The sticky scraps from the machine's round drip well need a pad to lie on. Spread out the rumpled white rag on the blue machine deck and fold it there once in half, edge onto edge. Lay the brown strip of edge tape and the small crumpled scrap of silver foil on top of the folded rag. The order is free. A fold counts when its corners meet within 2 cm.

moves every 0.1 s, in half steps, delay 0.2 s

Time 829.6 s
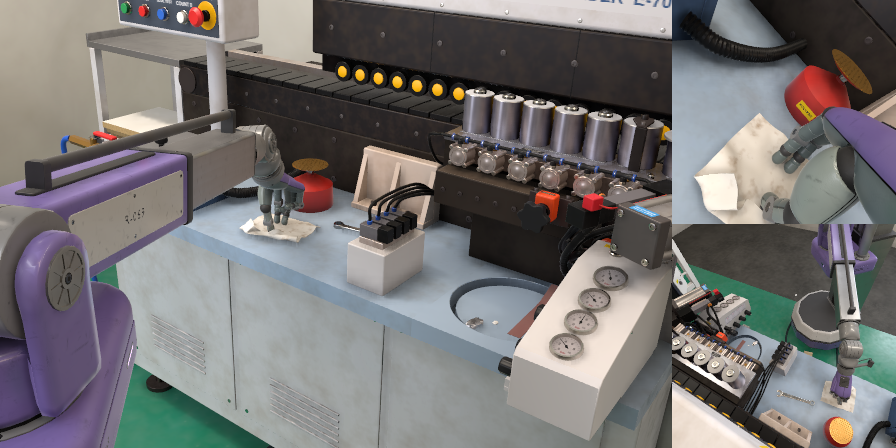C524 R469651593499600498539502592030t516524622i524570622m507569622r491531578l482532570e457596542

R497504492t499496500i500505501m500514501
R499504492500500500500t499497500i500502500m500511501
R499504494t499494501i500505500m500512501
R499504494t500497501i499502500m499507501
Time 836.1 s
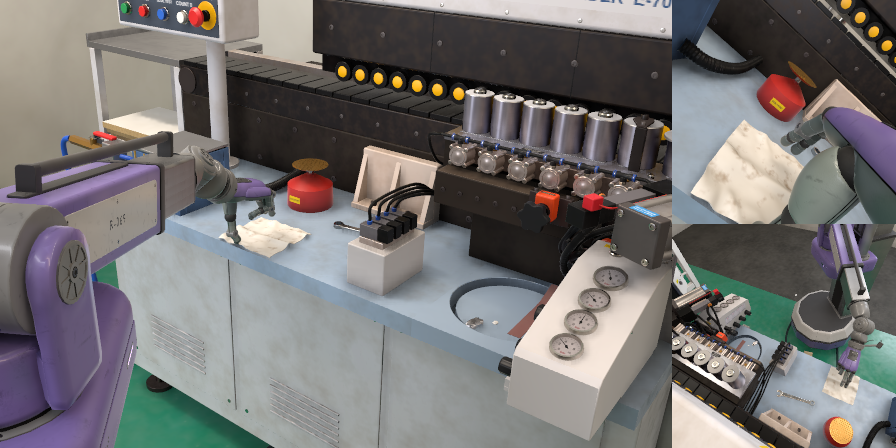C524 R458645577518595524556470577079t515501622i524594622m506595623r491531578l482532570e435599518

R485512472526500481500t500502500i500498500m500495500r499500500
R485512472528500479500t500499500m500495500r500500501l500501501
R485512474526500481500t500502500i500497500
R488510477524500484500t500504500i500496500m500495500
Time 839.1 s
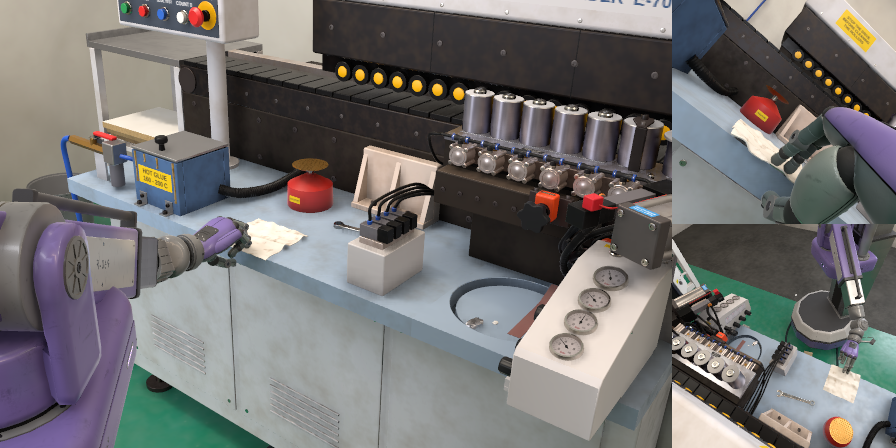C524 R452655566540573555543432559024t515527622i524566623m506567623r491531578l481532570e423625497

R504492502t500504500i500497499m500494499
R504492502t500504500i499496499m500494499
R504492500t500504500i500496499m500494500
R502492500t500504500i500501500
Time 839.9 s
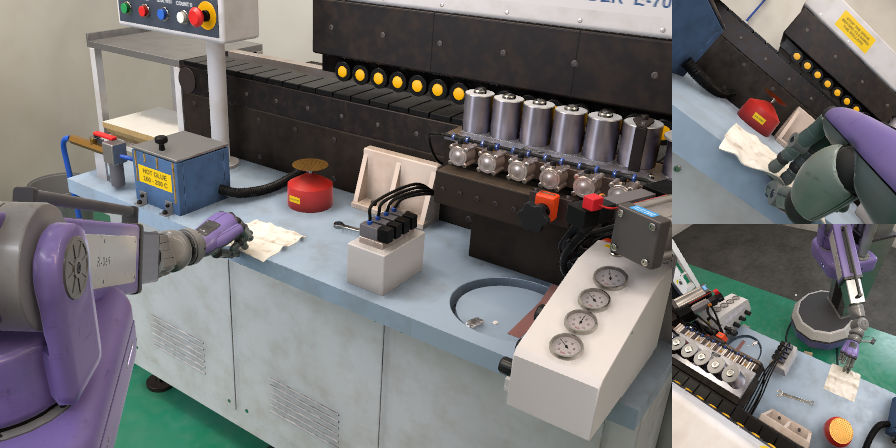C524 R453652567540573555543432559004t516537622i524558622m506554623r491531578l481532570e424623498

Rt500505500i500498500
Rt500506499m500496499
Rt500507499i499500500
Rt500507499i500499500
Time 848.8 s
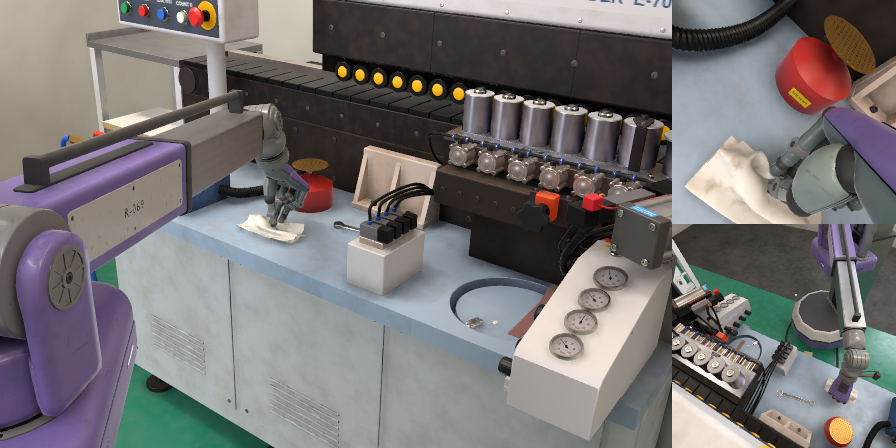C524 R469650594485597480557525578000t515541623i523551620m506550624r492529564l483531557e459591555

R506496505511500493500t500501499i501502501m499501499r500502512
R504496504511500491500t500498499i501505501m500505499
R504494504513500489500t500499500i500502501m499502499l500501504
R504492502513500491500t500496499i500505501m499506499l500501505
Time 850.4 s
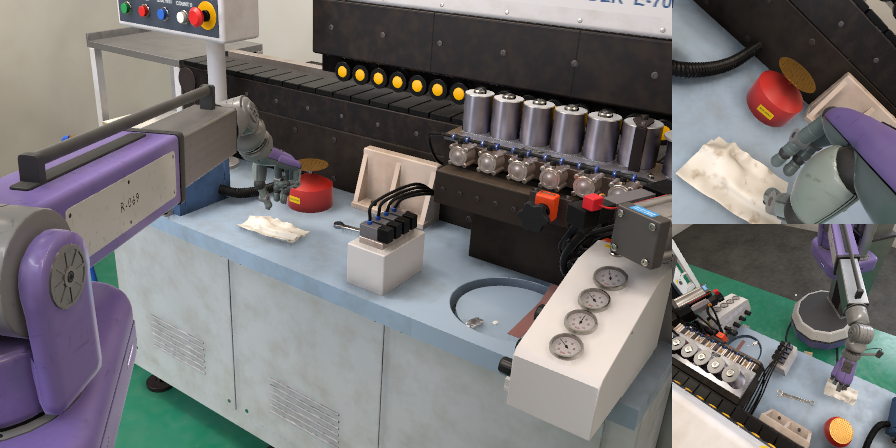C524 R469635586502600502559497581024t515529622i524567623m506567623r492531578l482532570e450584536

hold
R500498498
R511508495498496502500t500498500i500502500m500502500
R531524493496492504500
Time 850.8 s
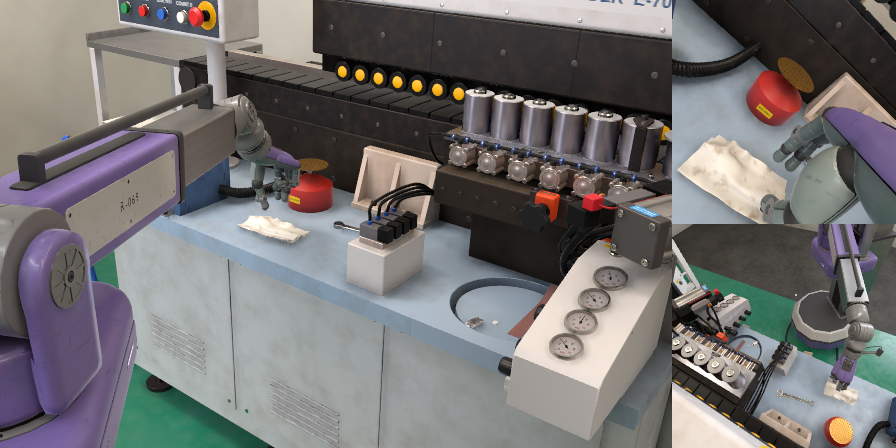C524 R468635585502600503559497581034t515523622i524572623m506572623r492531578l482532570e450583534

R547536491493488505500t500497500i500503500m500503500
R549542489493486505500
R537540492496488504500
R523536494
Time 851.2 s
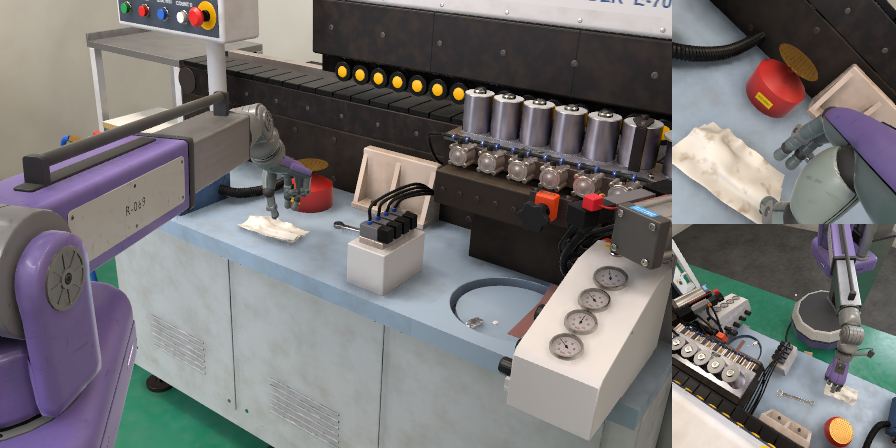C524 R475640584499600499554501584038t515521622i524574623m506575623r492531578l482532570e456586534

R508534497
R502532498
R500524498
R500512498
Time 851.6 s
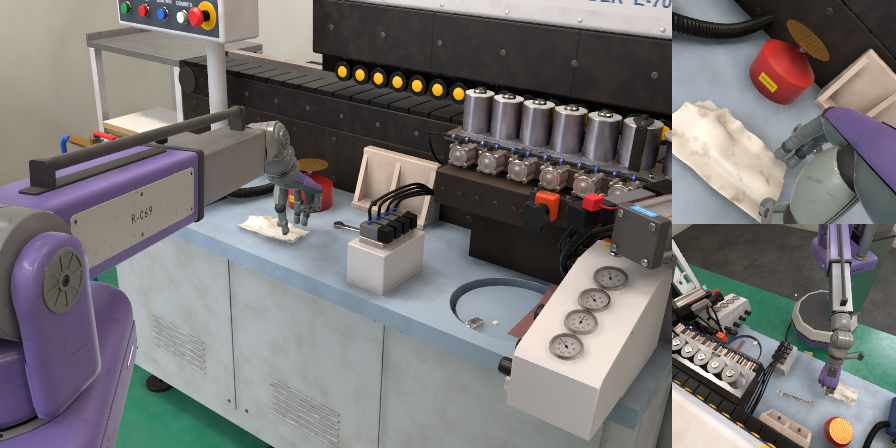C524 R478648583498600498550503586040t515520622i524575623m506575623r492531578l482532570e462592534

hold
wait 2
R500500498
R500504498
R500506498
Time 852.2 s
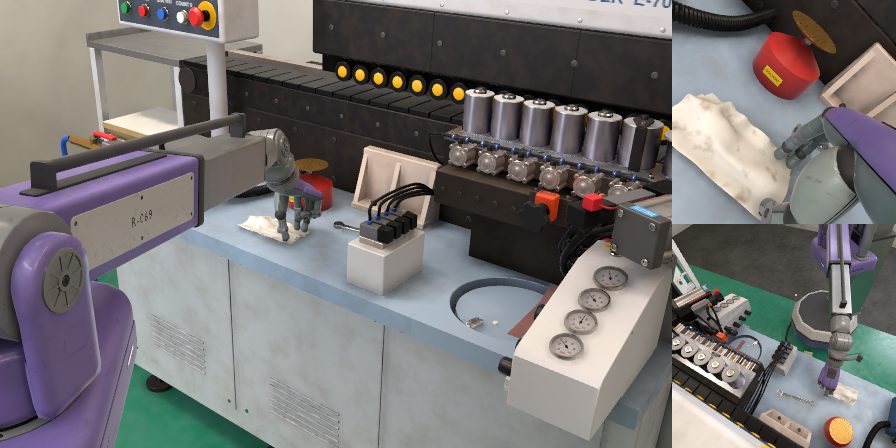C524 R478650583498600498550503586040t515520622i524575623m506575623r492531578l482532570e462595534

R500506498
Rt500502500i500498500m500498500
R498504496t501510499i499497500m500497500r500500498l500500499
R499502494498500502500t502522494i499491499m500490498r500499496l501499497
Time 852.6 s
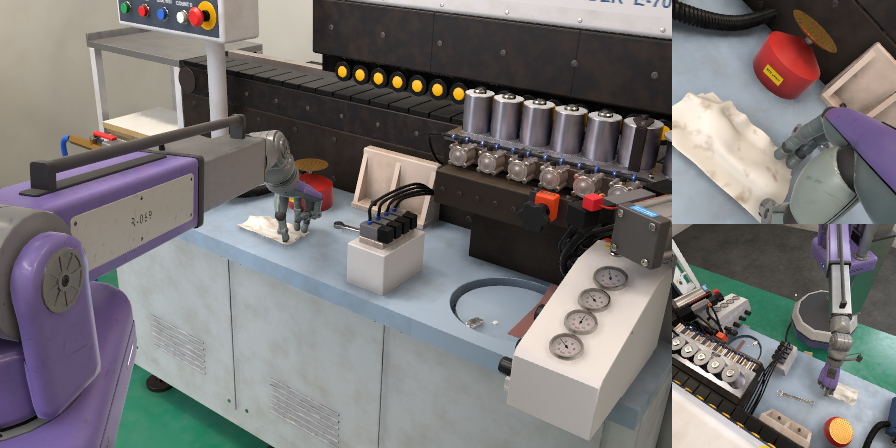C524 R478651583499600498550502586040t515520622i524575623m506575622r492531578l482532570e462596534

R497502492t504534487i498484497m500484495l501499496
R497502492498502502500t504534484i498480496m499481494r500499496l502499496
Rt503521490i499485496r500499496l501499496
R498498496t501508497i499491498m500493498r500499496l501499496
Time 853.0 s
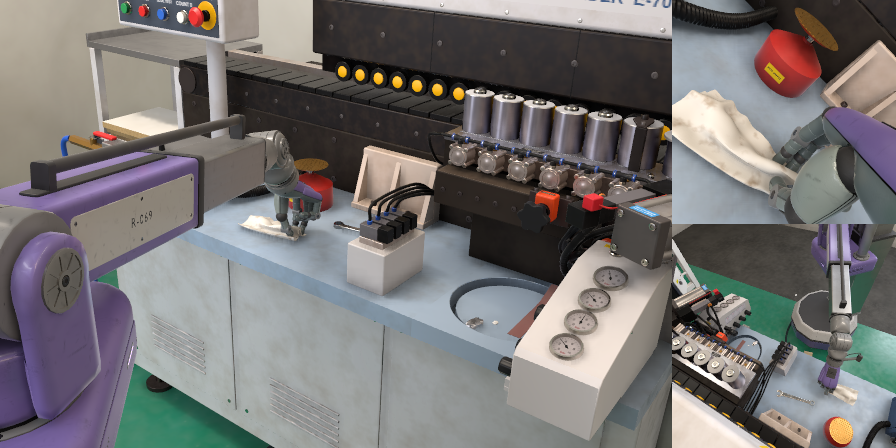C524 R478651582498600498550503586002t517546614i522563621m506563619r492530575l483531567e462596534

Rt500502501i500494499m500496500r500499496l501499496
Rt499498503i500496500m500498501r500499496l501500496
R500500498t498495504i500497500m500499501r500499496l501500497
Rt498495503i500498500r500499496l500500497
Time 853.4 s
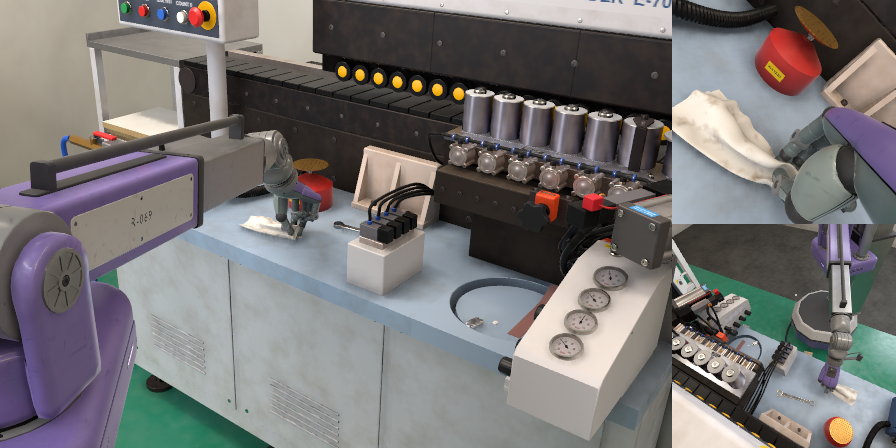C524 R478651582498600497551504586000t518548615i523562622m506560620r492529571l483530562e461596533

Rt499495503m501500501r500500496
Rt499495502i501501500m500501501r500501498l500501501
Ri501501501l500501503
Rt500497501m500502501r499501502l500501505
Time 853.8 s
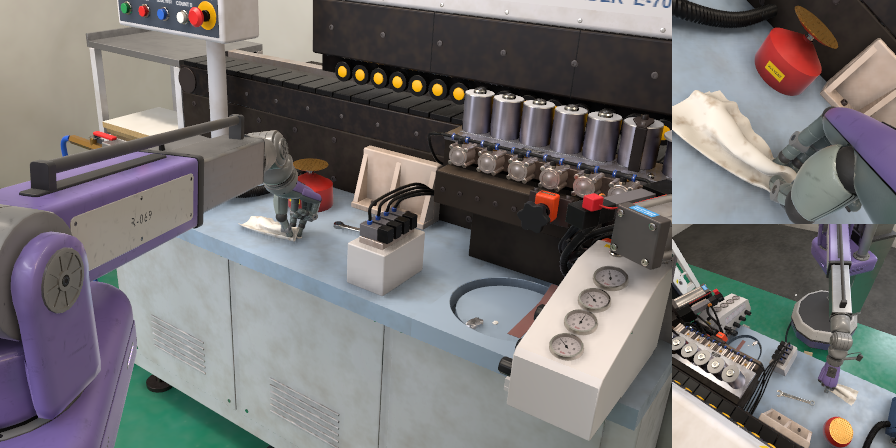C524 R478651582498600497551504586004t516541619i523560622m506560621r492528567l483530558e461596533

Rt500497501i500501501r499501503l500500505
Rr499501504l500500506
Rr500501503
Rr500500502l500500502
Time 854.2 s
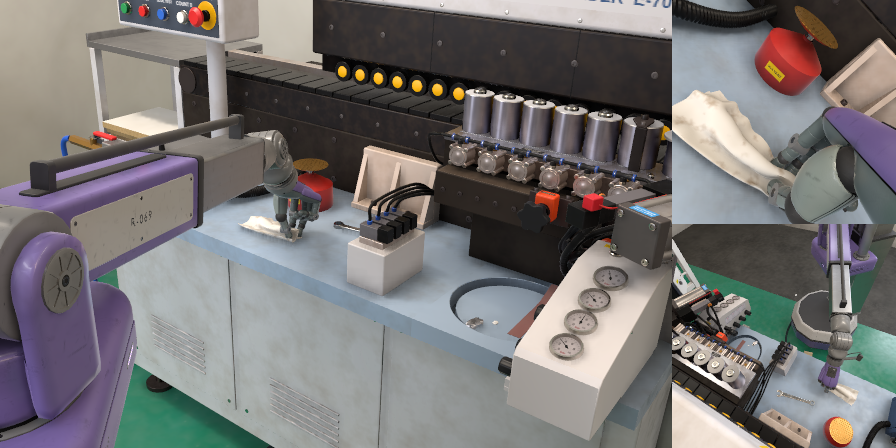C524 R478651582498600497551504586007t516538621i523560622m506560621r492530570l483531562e461596533

Rt500496501i500503500m500504501r500500502l500501502
Rt500491501i500507500m500507501r500501503l500501504
Rt499488501i500509500m500510501l500501506
Rt499489501i501509500m500509501r500501503l500500504
Rt500491500i501508499m500508501l500501502
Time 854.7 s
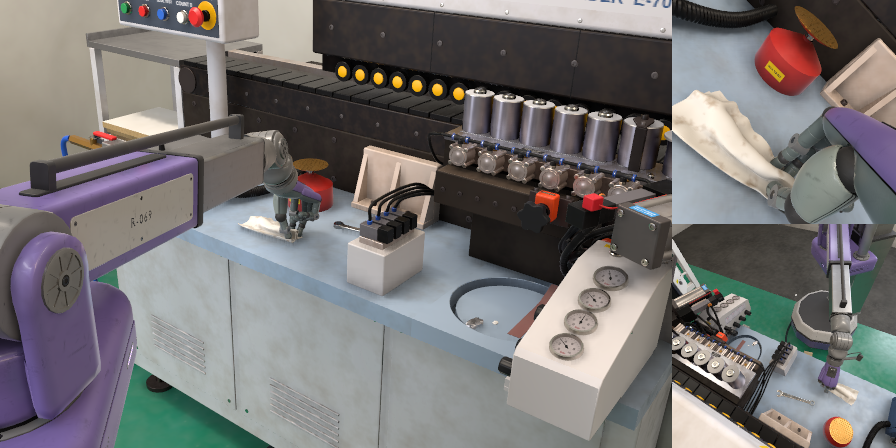C524 R478651582498600497551504586012t516535621i523562623m506562622r492530575l482531566e461596533

Rt500494500i501507499m501506501l500501501
Rt500498500l500501501
Rt500501500i500504499m501504501
Rt500505500i499500500m500501501
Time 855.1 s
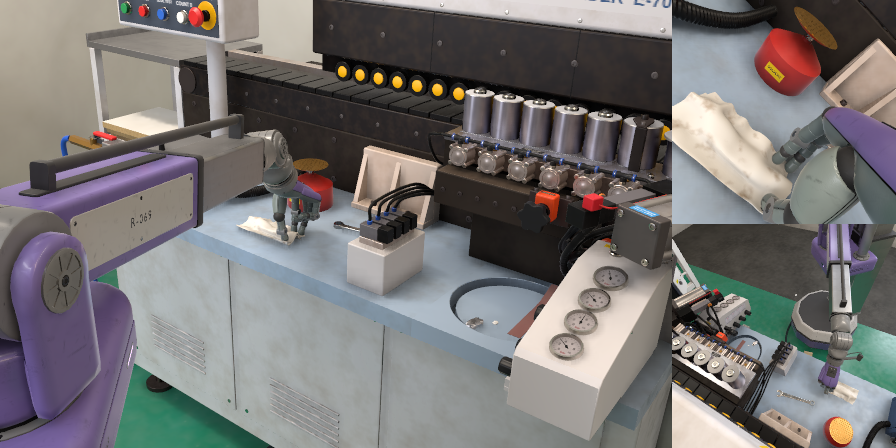C524 R478651582498600497551504586030t515524622i524569623m506570622r492531578l482532570e461596533

Rt501513497i499494500m500496499r500499497l501500498
R500500498t502522493i499489499m499491497r500499496l501499496
Rt502523492i499488498m499489497r500499496l502499496
Rt501511497i499493499m500494499r500499496l502499496
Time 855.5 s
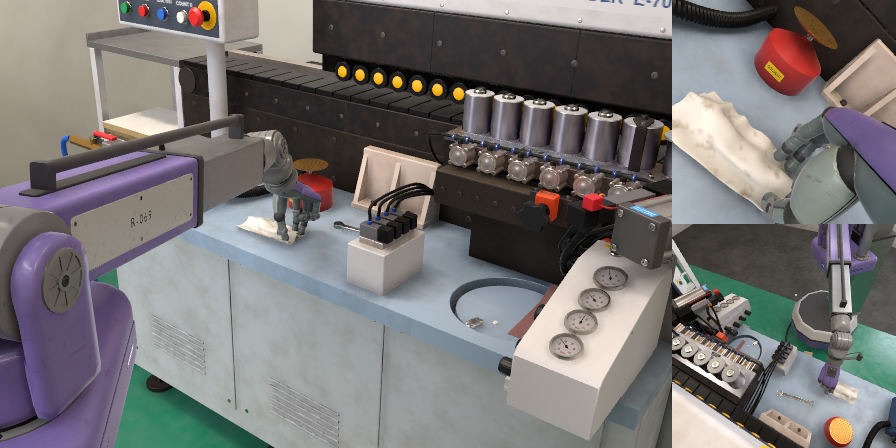C524 R478651582498600497551503586031t515525622i524573622m506570622r492531578l482532570e461596533

Rt500498502i500499500m500499501r500499496l502500496
R500500500t499493504m500501502r500499496l501499496
Rt499492504i501502501m500502502r500499496l501499496
Rr500499496l500500497
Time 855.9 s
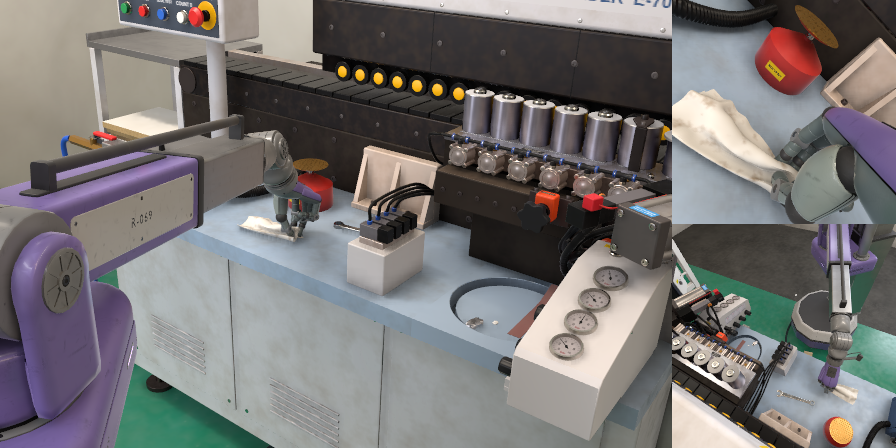C524 R478651582498600497551504586002t517545616i522562621m506561620r492530573l484531564e461596533

R500502498t499496502r500499496l500501499
Rr500500498l500501502
Rt500497501r499501501l500500504
Rr499501502l500500505
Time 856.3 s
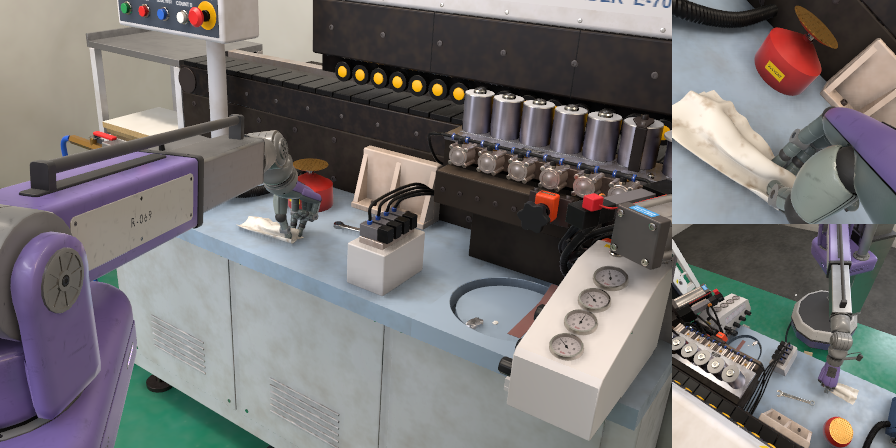C524 R478651582498600497551504586010t515537621i523563622m506561621r492529569l483531561e461596533

Rt500497501r499501503l500501505
Ri501502501r500501502l500501504
Rt500496501i501503501m500503501r500501502
Rt500492501i501506501m500507501r500500502l500500503
Rt500488501i500510501m500511501r500501503l500500504
Rt500488501i500511501m500511501r500501503l500500504
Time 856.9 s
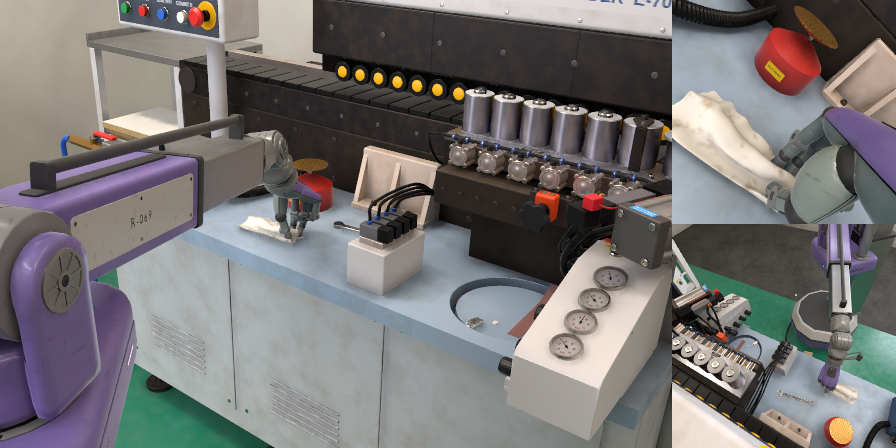C524 R478651582498600497551504586012t515535621i523562622m506562621r492531574l483531565e461596533

Rt500489500i500510500m500510501
Rt499492500i501509500m500508501l500501502
Rt499494500i501507500
Rt500498500i501505500
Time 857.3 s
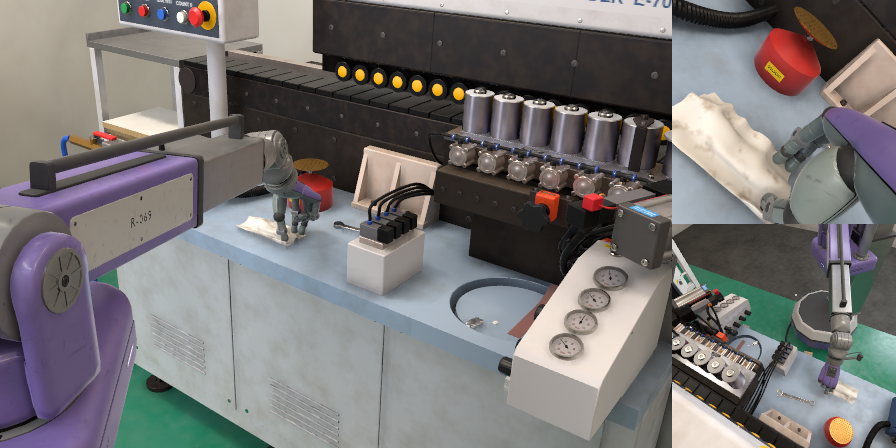C524 R478651582498600497551503586033t515523622i523571623m506571622r492532578l482531569e461596533

Rt500501500i501504500m500505501
R500502498t500506500i500501500m500501501
R500500498t501513498i500495500m500496500r500499496l500500498
R500500500t502520495i499490499m500492498l501499496
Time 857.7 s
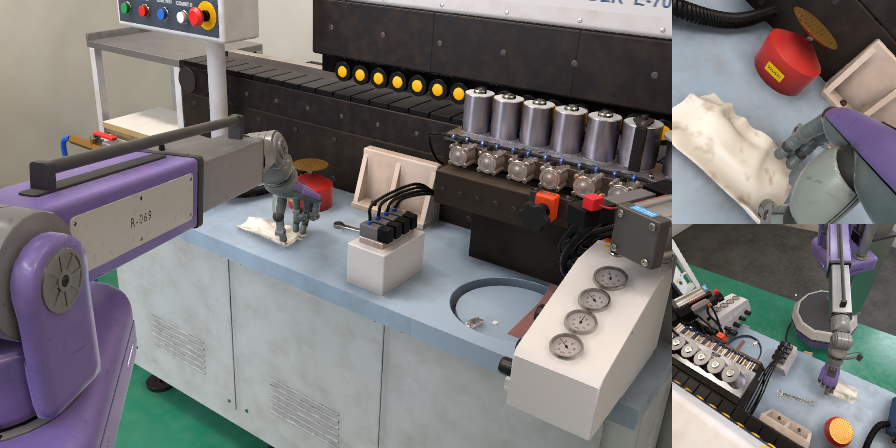C524 R478651582498600498551503586041t515519622i524576623m506574622r492532578l482532570e461596533

Rt502519495i499489499m500490498r500499496
R500498498t501508498i499493499m500494499r500499496l502500496
Rt499499501i500498500m500498501r500499496l502500496
Rt499494503r500499496
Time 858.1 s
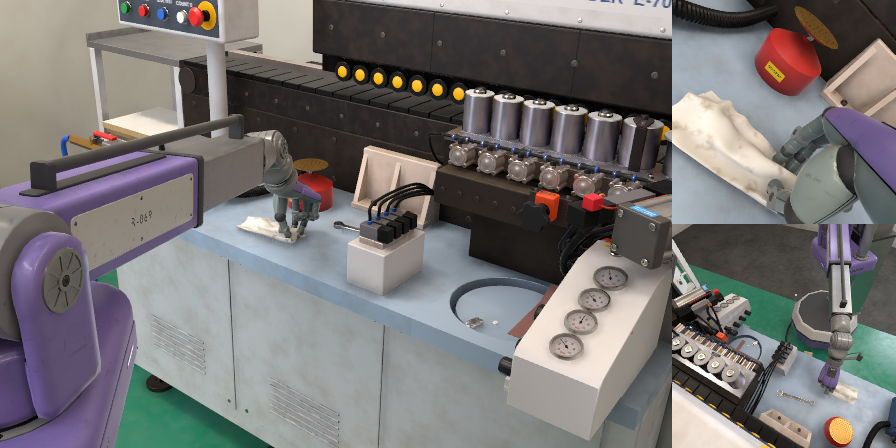C524 R478651582498600497551504586012t517539617i523566622m506566620r492531575l483531566e461596533

Rt499494503m500501502r500499496l501499496
Rt499495502m500501501r500499496l500500498
Rl499500500
Ri501500501r500500499l500501503
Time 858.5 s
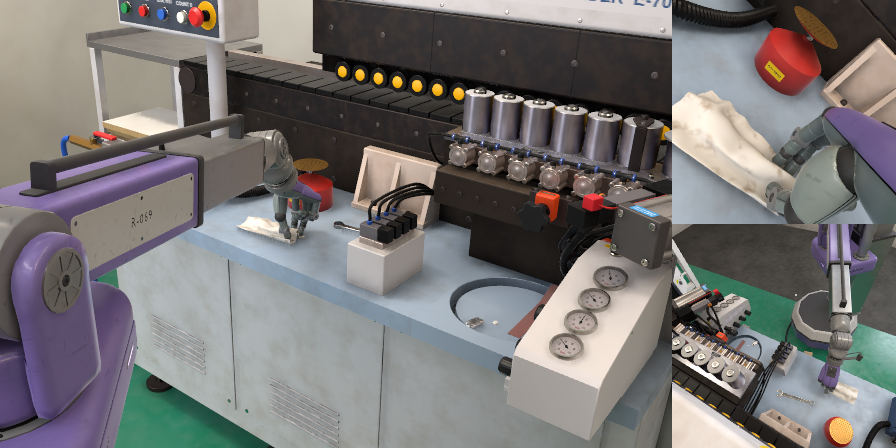C524 R478651582498600497551504586016t516534620i523566622m506565622r492530571l484531561e461595533

Rt500498501r500501502l500501504
Rt500498501i500501501m500501501l500500502
Rt500495501i500504500m500504501r499501503l500500502
R500498500t500490501i500509500m500509501r499500504l499501504
Rt500488501i500510500m500511501r500500505l499502505
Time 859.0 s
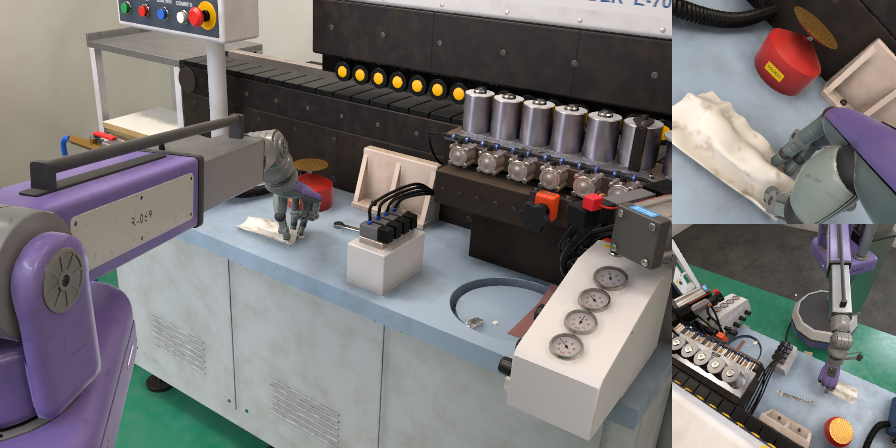C524 R478651582498600497551504586019t515531621i524566623m506566622r492530571l483531563e461595533

Rt500491500m500510500r500501504
Rm500508500r500501503
Rl500500503
R500498498t500499500m500504500
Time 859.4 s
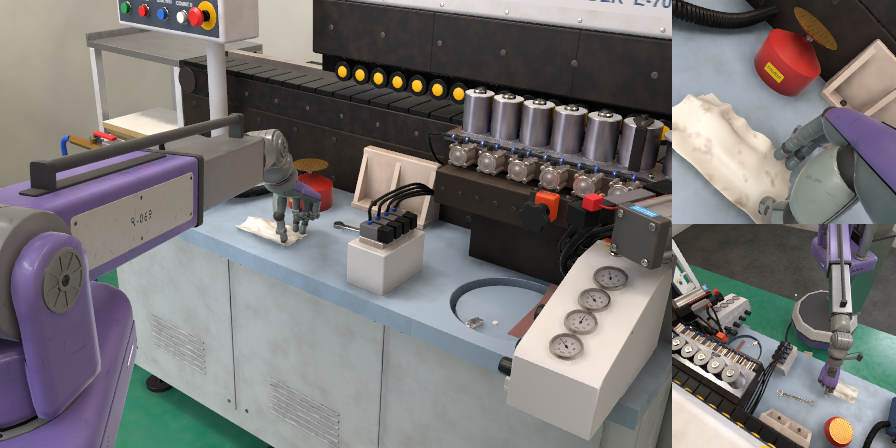C524 R478651582498600497551504586038t515521622i524575623m506573623r491530576l482532567e461595533

hold
R500494498
R500488498m500500501
R500480498m500498501
R500474498m500497500
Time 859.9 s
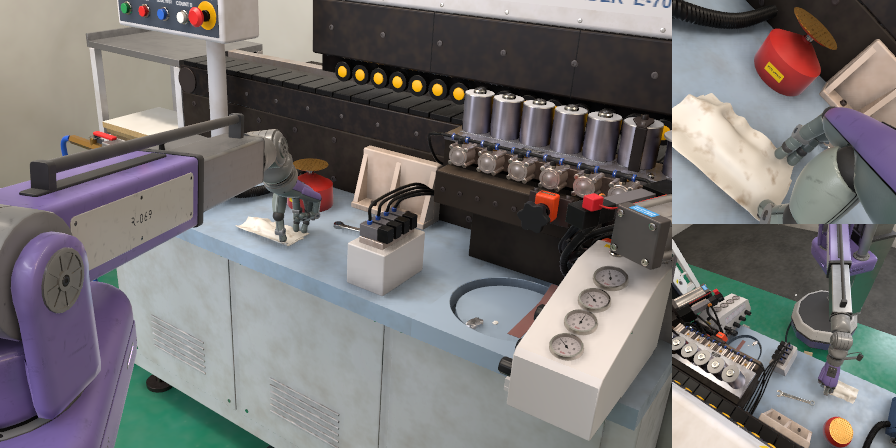C524 R478651582498600497551504586045t515518622i523577623m506580623r491531578l482533570e461595533

R500462498
R499452492500502498500
R498446480504504496500
R497448468509506493500
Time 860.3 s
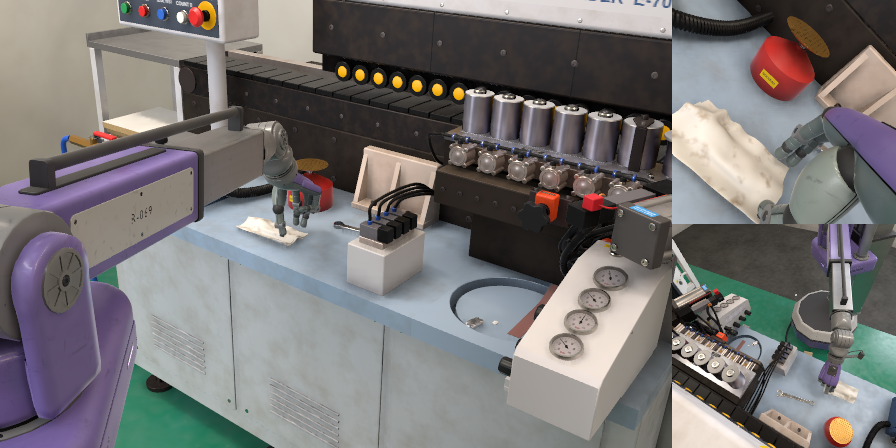C524 R478646582498600497551504586044t515518622i523577623m506578623r491531578l482533570e461591533

R498450464511508493500
R497460468509508493500
R498476480
hold
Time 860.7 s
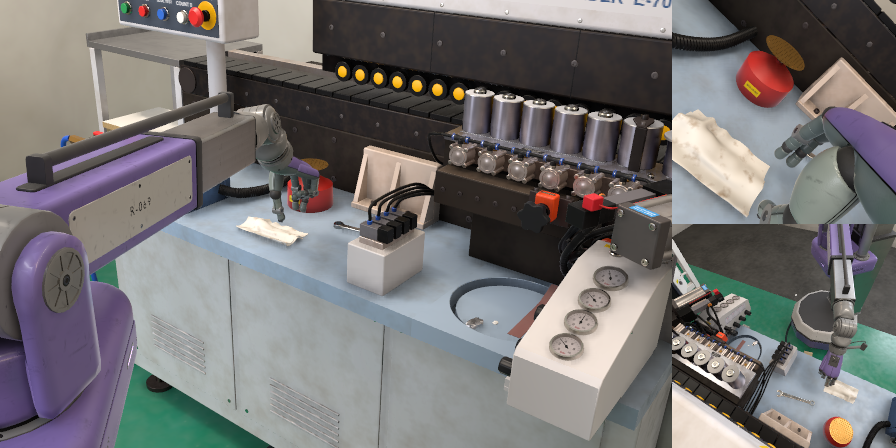C524 R478636577501600502554498584044t515518622i523577623m506577623r491531578l482533570e458584526

hold
hold
R492522499498502504500
R486544499493504505500
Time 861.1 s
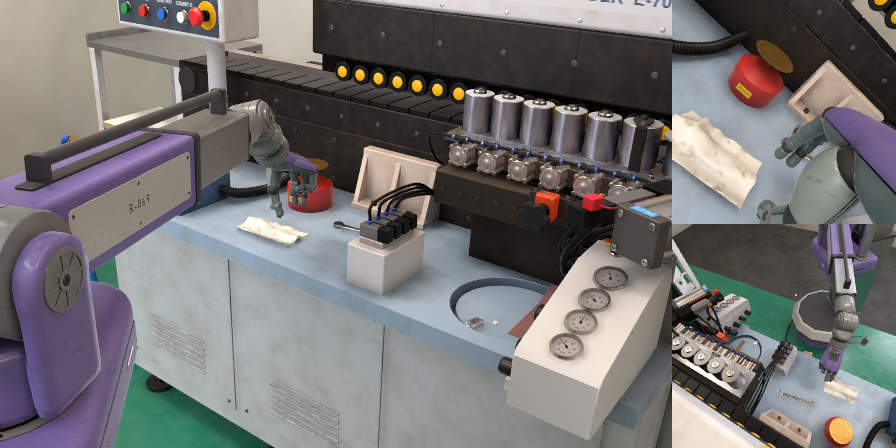C524 R477633574503600504556495583044t515518622i523577623m506577623r491531578l482533570e457582523

R484558500491504507500
R486554501489504507500
R490544499
R494534499
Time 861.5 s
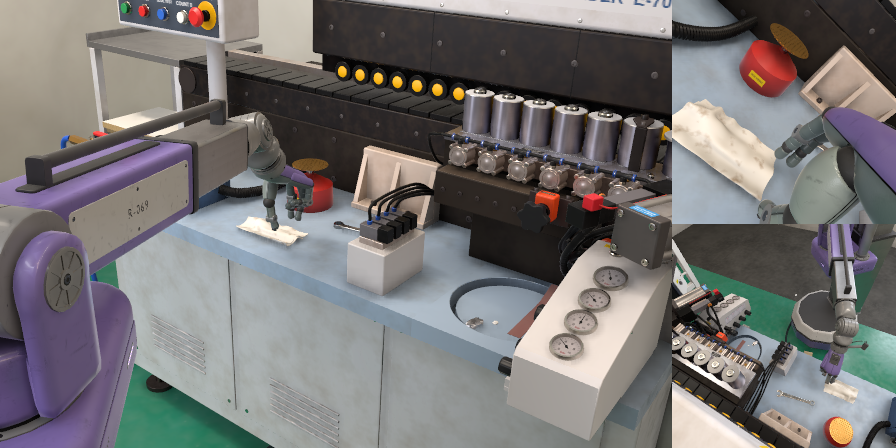C524 R475642574500600499558501582044t515518622i523577623m506577623r491531578l482533570e456587525

R498526500
R500522500
R502518498
R502510500
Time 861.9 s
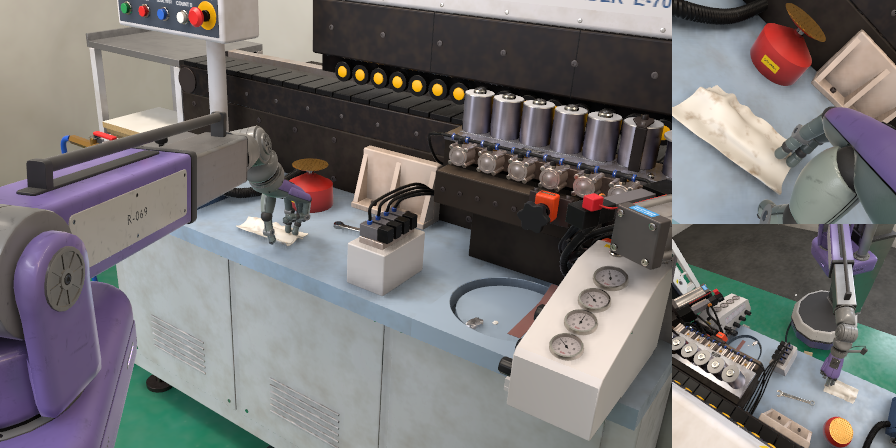C524 R474649575498600497559504581044t515518622i523577623m506577623r491531578l482533570e455593527

R502494500
R502482500
R504472504
R505466513502500498500
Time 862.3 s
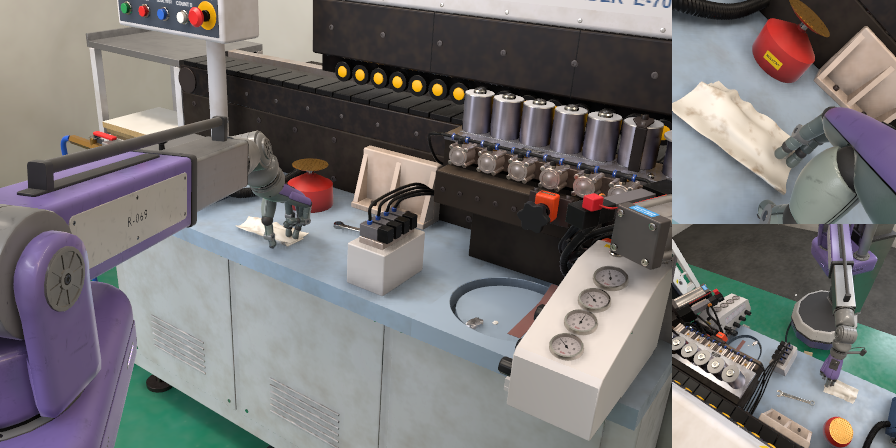C524 R474650575498600497559504581044t515518622i523577623m506577623r491531578l482533570e456595527

R506460523506500497500
R507458527509500495500
R506470521
R503486508
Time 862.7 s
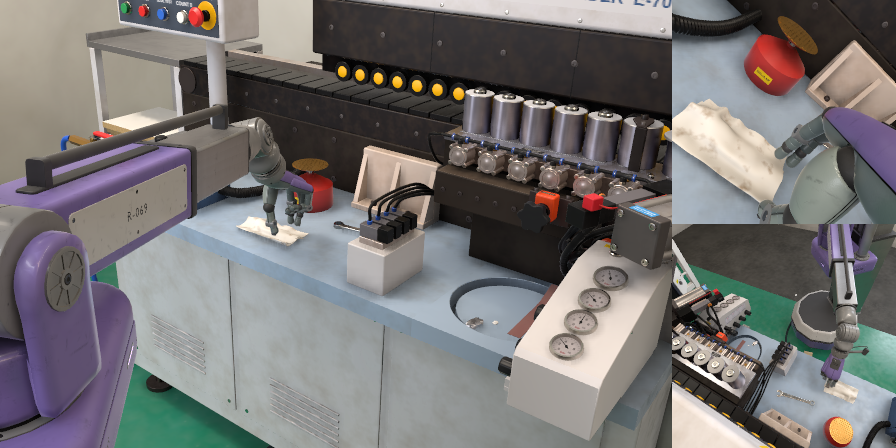C524 R475643578500600499559501581044t515518622i523577623m506577623r491531578l482533570e456590529

hold
hold
hold
R500506516498500502500t500503500i500496500m500497500
R500512536496500504500t500504500i500494500m500495500
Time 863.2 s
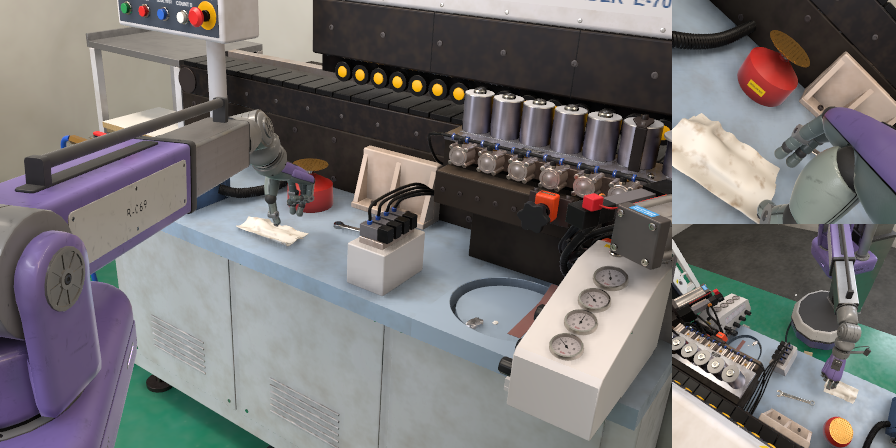C524 R475641580501600501559499581044t515518622i523577623m506577623r491531578l482533570e456588530

R499516548494498503500t500504500i500494500
R499516546493498505500t500504500i500494500m500495500
R500520540494498503500t500504500m500495500
R501524530496498504500t500504500i500498500
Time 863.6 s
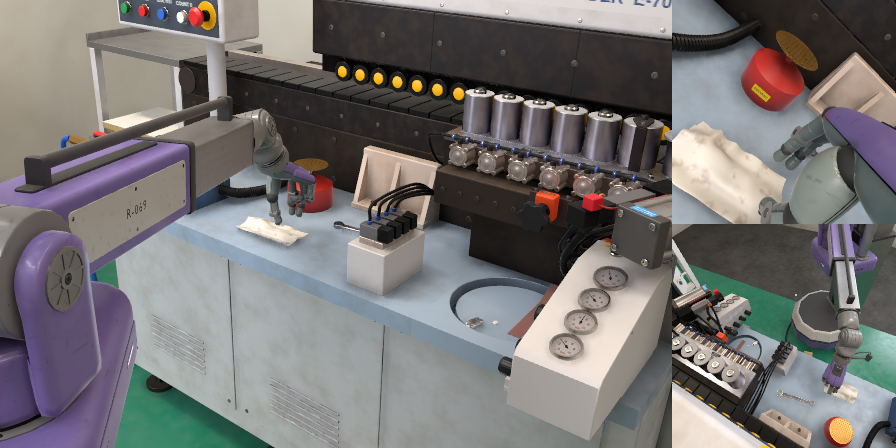C524 R475643586499600498558502581036t515521622i523571623m506573623r491531578l482533570e457589537

R500526518i500498500m500499500
R499526506t501510497i500495499m500496499r500499497l501499498
R500522500t500502500i501500500m500499500r500500499l501500501
R500514498i500502500
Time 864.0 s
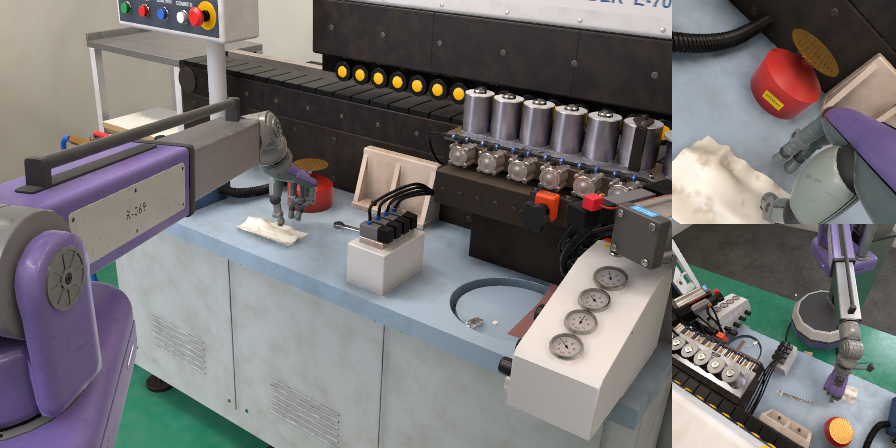C524 R475648592497600495557506582028t515525622i523568623m506568623r491531578l482533570e459592546

R500506498
Rm500501500
Rm500502501
hold
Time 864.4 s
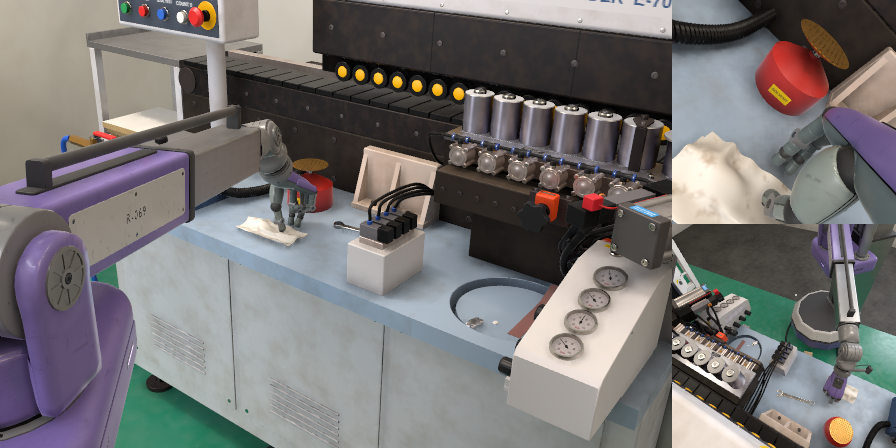C524 R475651593497600495557506582024t515528622i524568623m506567622r491531578l482532570e459595546

Rt499499500
Ri500499500
R500500498502500498500
R500500498504500498500t500501500i500498500m500501501
R498500496t501506499i500497500m500498500l500500499
R497500494t501511497i500495499m500495498r500499496l501499497
R495500491t502517495i499492498m500491497l501499496
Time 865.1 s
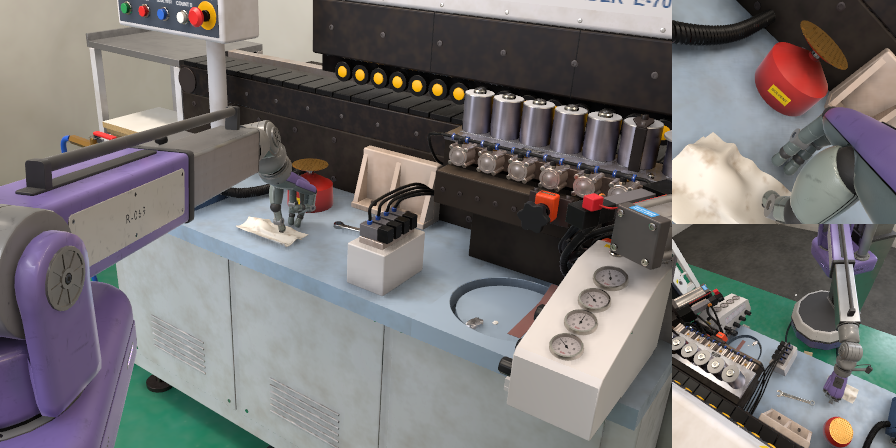C524 R475651593498600496557504582025t515527622i523567623m506567623r491531578l482532570e458595545

Rt501512496m500493498r500499496l502499496
R497498494t501511496i499494498m500494498r500499496l502500496
R497498494i500496499r500499496l502500496
R495498491t500504499i500497500m500497499r500499496l501499496
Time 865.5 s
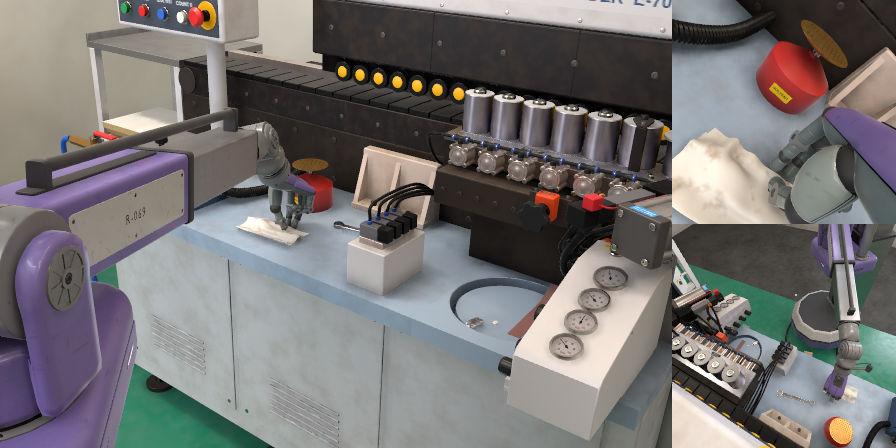C524 R475651592498600497557504582003t517542618i523560621m506560620r492530575l483531566e457596544

Ri500497500r500499496l500499496
R497498494t500503499m500498500r500499496l500499496
Rt500504499i499496499m500498500r500499496
R498498496m500498500r500499496l500501498
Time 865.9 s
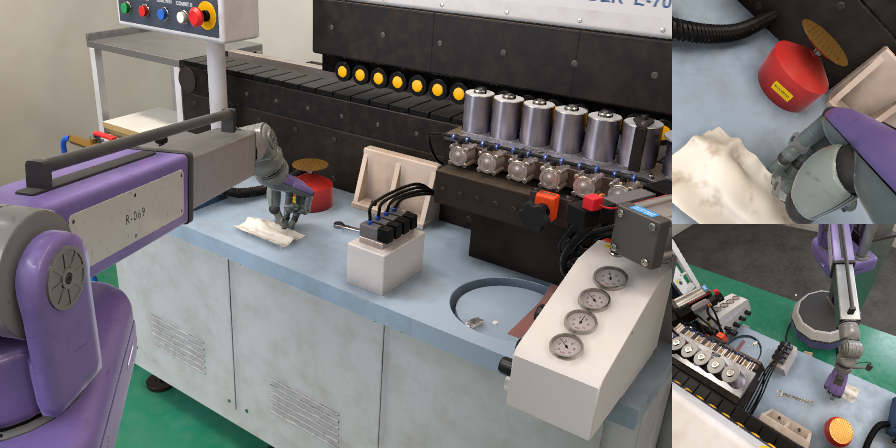C524 R474651590498600497557504582000t517546617i523557621m506556619r492529571l484530561e457596543

Rt500505499i499496499m500497500r500500496
Ri500495499r500500496l500501499
Rt501505498
Rt501507497i500493498m499496499r500500497
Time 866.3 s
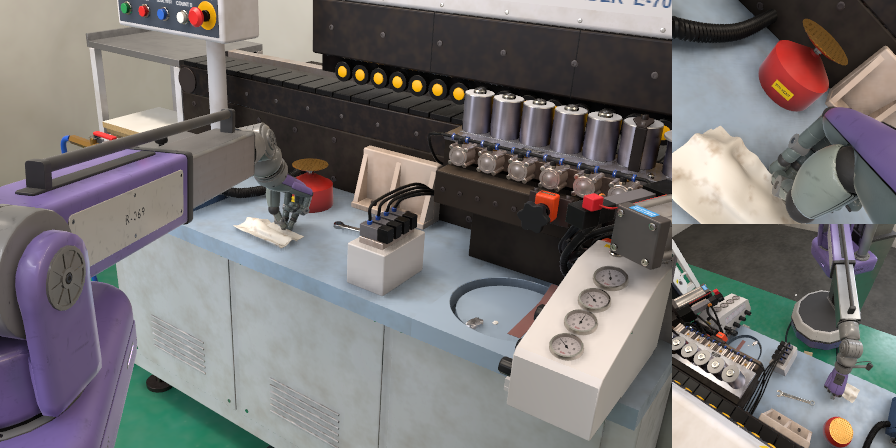C524 R474651590498600497557504582000t516547617i522556621m506555620r492528567l483531558e456596542

Ri499493498m499495499
Rt501508497
Ri498494498m500495498
R500496498m500496498
R500490500t500502499i499498499m500501499r500501502l501500503
R500482500t499489502i501507501m501510501r499502508l501499507
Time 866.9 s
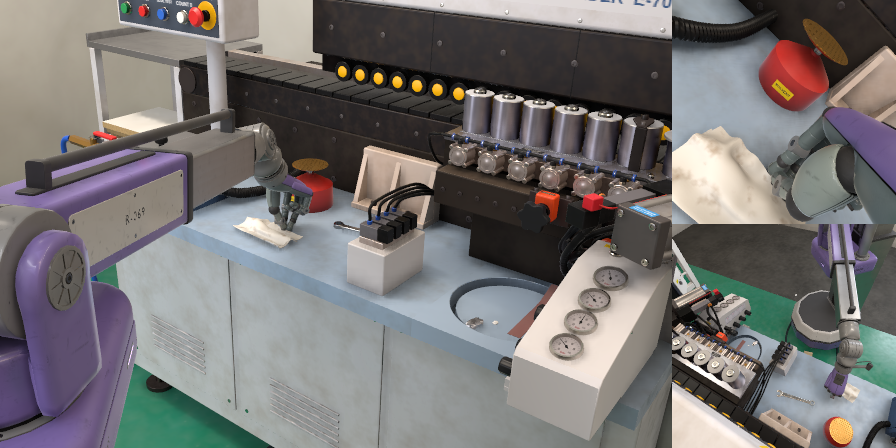C524 R474651590498600497557504582000t516547618i523555621m505552621r492528564l483531556e456596542

R500478502500502498500t499480503i501510501m501516502r499501508l499501509
R498478502500504498500t499480504i501512502r500501504l499501511
R494484503502508498500i500509501r500501503
R489492505502514500500r500501503
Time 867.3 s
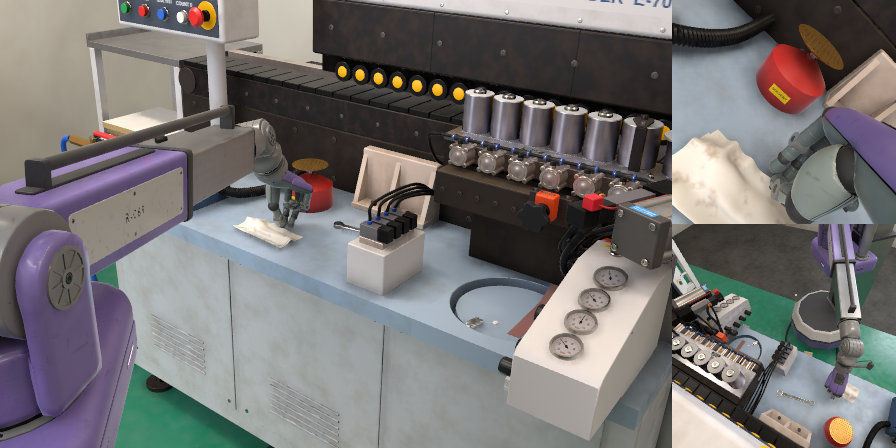C524 R474649590498600497558504582007t515539620i523560622m506561622r492530571l483531562e456594542

R487500507502516500500r500501503
R489506505500514498500r500501503l500501502
R492514501
R496516500
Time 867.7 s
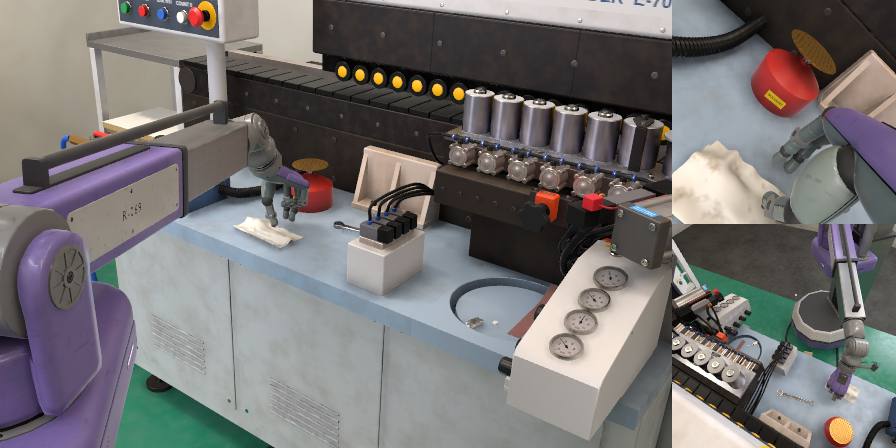C524 R472647591498600498564503577028t515526622i523569623m507569623r492531576l482532569e453593544

R500514500
R500510500
R500506498
hold
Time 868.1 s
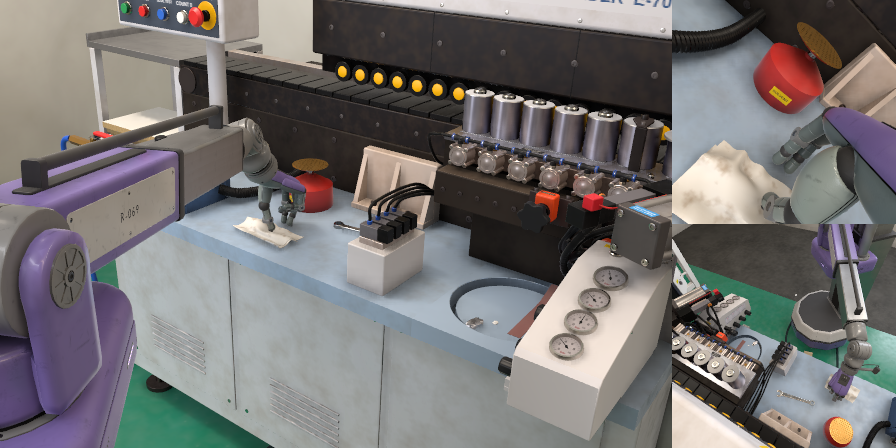C524 R471650592499600498566502575028t515526622i523569623m507569623r492532578l482532570e451595545

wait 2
R498502496t500503500i500497500m500498500
R497502494500500502500t501505499i500498500r500499499l501500500
R497502494t500501500i500499500m500499500r499500500
R497502494t500503500i500497500m500497500
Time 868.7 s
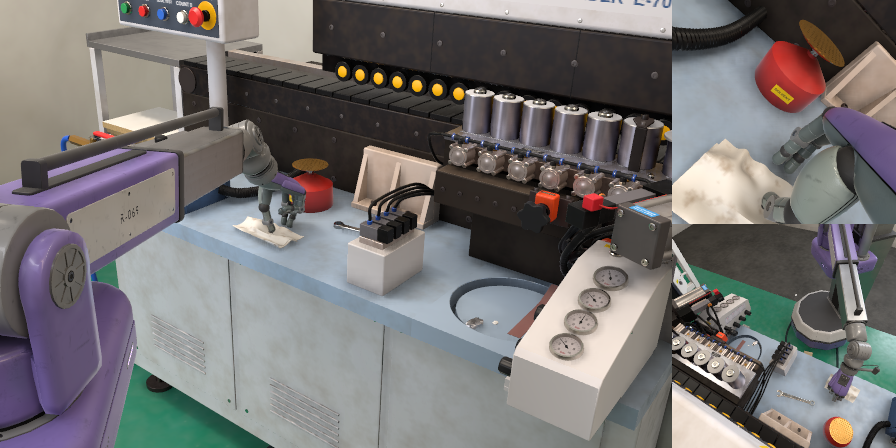C524 R471651592499600498566502575027t515526622i523569623m507568623r492532578l482532570e451596545

R497502494t500503500i500495500m500496500l500500501
R497502494498500502500t500503500
Ri500498500m500499500
Rt501508498i500496499m500496499r501499497l501500498
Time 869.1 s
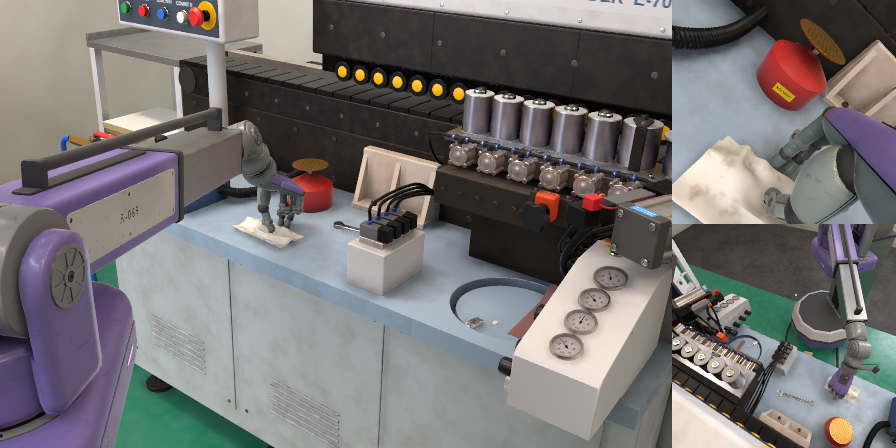C524 R470651591498600498566503575019t515531621i523565623m507565623r491532578l482532570e451596544

Rt502514495i499492498m499493497r501499496l502499496
Rt502516494i499491498m499491497
Rr500499496l502500496
Rr500499496l502500496
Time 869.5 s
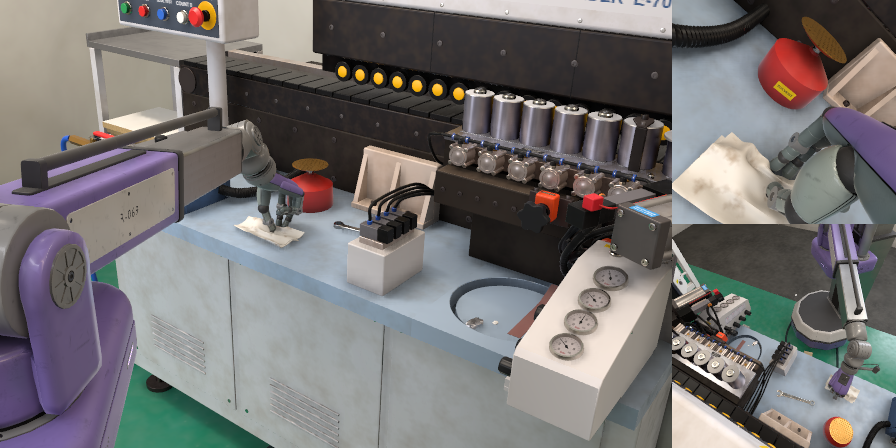C524 R470651591498600497566504575007t516538620i523559622m506561622r492531577l482532569e451596544

Rt500505499m500498500r500499496
Rt500502500i500497499m500499501r500499496l501499496
Rt500505499i499495499m500498500r500499496l500499496
R500496498t501509497i499493498m500495499r500499496
